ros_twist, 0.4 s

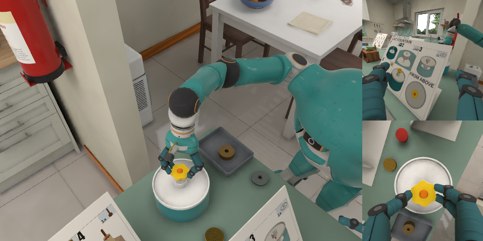R 645 2 1019, 13 11 -98, 69 -72 1, 41, tips 0 -28 145, 12 30 146, -12 30 146. L 421 377 1079, 80 -59 -7, -59 -81 5, 126, tips 0 75 145, 12 -74 147, -12 -74 147. Base. Camera 799 454 1743, -23 -64 -73, -92 39 -5

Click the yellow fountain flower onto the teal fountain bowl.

right_twist: {linear: {x: 0.000, y: 0.000, z: -0.014}, angular: {x: 0.00, y: 0.00, z: 0.00}}
right_gripper: {position: 0.026}
right_thumb: {thumb_x: 0.000, thumb_y: 0.000, thumb_z: 0.000}
right_index: {index_x: 0.000, index_y: 0.000, index_z: 0.000}
right_middle: {middle_x: 0.000, middle_y: 0.000, middle_z: 0.000}
left_twist: {linear: {x: 0.000, y: 0.000, z: 0.000}, angular: {x: 0.00, y: 0.00, z: 0.00}}
left_gripper: {position: 0.126}
left_thumb: {thumb_x: 0.000, thumb_y: 0.000, thumb_z: 0.000}
left_index: {index_x: 0.000, index_y: 0.000, index_z: 0.000}
left_middle: {middle_x: 0.000, middle_y: 0.000, middle_z: 0.000}
cmd_vel: {linear: {x: 0.000, y: 0.000}, angular: {z: 0.000}}
